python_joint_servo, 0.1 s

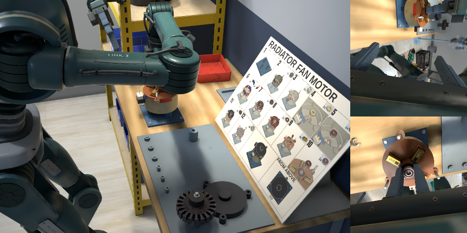R joints 83 11 -87 98 -97 93 -93, 396 30 122, 0 0 -100, -1 -100 0, 21. L joints 127 113 -132 134 -60 63 -173, 289 247 178, 19 -79 -59, -24 -62 75, 110. Torso joints 433. Base. Camera 139 -965 711, 24 78 -57, 96 -29 1
right.servo_j([1.441, 0.191, -1.516, 1.702, -1.698, 1.616, -1.624])
right.gripper.move(0.021)
left.servo_j([2.222, 1.980, -2.299, 2.337, -1.040, 1.102, -3.016])
left.gripper.move(0.110)
torso.move(0.433)
base.move(0.000, 0.000, 0.000)

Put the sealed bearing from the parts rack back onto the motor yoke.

right.servo_j([1.439, 0.189, -1.519, 1.701, -1.700, 1.615, -1.623])
right.gripper.move(0.009)
